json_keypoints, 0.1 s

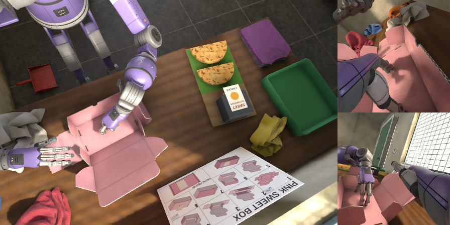R 559 -222 127, 5 64 -76, 53 63 57, 29, tips 58 103 74, 26 141 101, 4 154 102, -17 144 98. L 534 -18 14, 3 -3 -100, -18 98 -4, 96, tips 16 12 122, 24 -106 124, 6 -107 125, -10 -40 67. Base. Camera 776 39 843, -20 20 -96, 49 87 8
{"right": {"points": [552.4, -299.5, 218.3, 546.1, -237.8, 112.7, 571.8, -206.8, 140.7], "thumb": [57.9, 103.0, 74.3], "index": [26.3, 140.6, 100.6], "middle": [4.5, 153.6, 102.1], "ring": [-17.4, 144.1, 98.0]}, "left": {"points": [530.3, -14.3, 134.3, 523.7, 39.0, 12.3, 544.4, -75.1, 16.5], "thumb": [16.5, 11.7, 122.2], "index": [23.6, -105.5, 124.3], "middle": [6.3, -106.5, 125.2], "ring": [-9.8, -39.7, 66.7]}, "base": [0.0, 0.0, 0.000]}

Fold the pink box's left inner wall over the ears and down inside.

{"right": {"points": [554.7, -300.3, 216.7, 548.0, -238.6, 111.1, 574.0, -207.4, 139.2], "thumb": [56.9, 104.0, 74.3], "index": [26.5, 143.4, 97.0], "middle": [4.6, 153.0, 103.0], "ring": [-17.3, 144.3, 97.8]}, "left": {"points": [532.4, -19.4, 115.8, 522.2, 40.2, -3.0, 543.6, -73.7, -5.4], "thumb": [17.6, 8.6, 123.2], "index": [23.7, -106.5, 124.0], "middle": [3.3, -108.7, 127.0], "ring": [-9.8, -39.6, 66.7]}, "base": [0.0, 0.1, 0.000]}
